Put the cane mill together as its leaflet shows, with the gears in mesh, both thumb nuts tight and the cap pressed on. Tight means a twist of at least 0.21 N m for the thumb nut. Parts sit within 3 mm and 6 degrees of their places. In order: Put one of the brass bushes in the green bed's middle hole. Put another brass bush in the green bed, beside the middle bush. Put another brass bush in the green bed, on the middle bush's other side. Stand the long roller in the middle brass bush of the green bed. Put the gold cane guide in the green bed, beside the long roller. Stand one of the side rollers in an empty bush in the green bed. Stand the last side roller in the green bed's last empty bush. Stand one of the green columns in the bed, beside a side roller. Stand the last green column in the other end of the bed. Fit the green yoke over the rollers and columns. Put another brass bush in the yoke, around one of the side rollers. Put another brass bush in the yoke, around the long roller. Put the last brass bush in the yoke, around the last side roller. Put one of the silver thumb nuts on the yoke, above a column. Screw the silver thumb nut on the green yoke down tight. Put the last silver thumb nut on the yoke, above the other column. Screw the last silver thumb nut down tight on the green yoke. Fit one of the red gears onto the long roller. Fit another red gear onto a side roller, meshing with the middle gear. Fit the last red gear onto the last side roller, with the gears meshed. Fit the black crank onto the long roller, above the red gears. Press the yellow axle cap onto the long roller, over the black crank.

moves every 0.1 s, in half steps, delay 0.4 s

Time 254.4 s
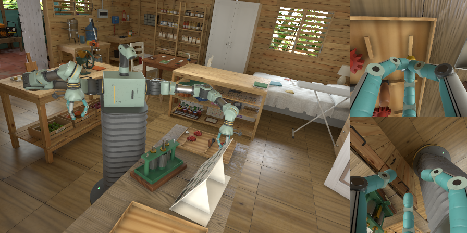C525 R386643535500600499500501600046t500469647i527516647m473515646e324610557 L604706591487597482514483402001t500507644i509497645m491497646e571636659

L497512503
L495512503
L497512503
L495512503
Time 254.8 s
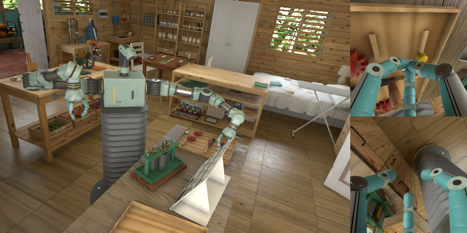C525 R386643535500600499500501600046t500469647i527516647m473515646e324610557 L605713597464591478518484403001t500507644i509497645m491497646e570641650

hold
Li486506491m515506490
L497496503t500500499i492502495m508502494
Lt500512502i505495499m495495499
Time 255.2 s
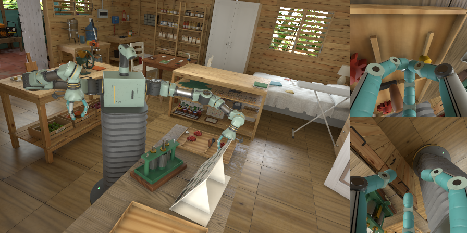C525 R386643535500600499500501600046t500469647i527516647m473515646e324610557 L604716597464591479518485403001t500507644i509497645m491497646e570643649

Lt500519503i514490501m486489501
Lt500518503i516489502m484489502
Li512492502m487492502
Li505496501m495497501
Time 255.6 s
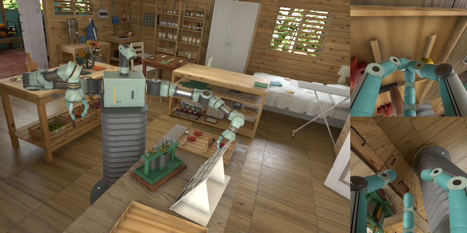C525 R386643535500600499500501600046t500469647i527516647m473515646e324610557 L604717597464591479518484403002t500508644i509497645m491497646e570643649

Li501499500m499499500
hold
hold
hold
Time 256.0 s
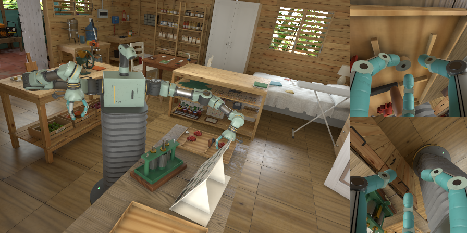C525 R386643535500600499500501600046t500469647i527516647m473515646e324610557 L604717597464591479518484403038t500527647i523487646m477487647e570643649

hold
L496494501
L498482501
L498466501
L498456501
L496456501500500498500
Re503502497 L491460502507500487500e503468521
L487464501514502475500
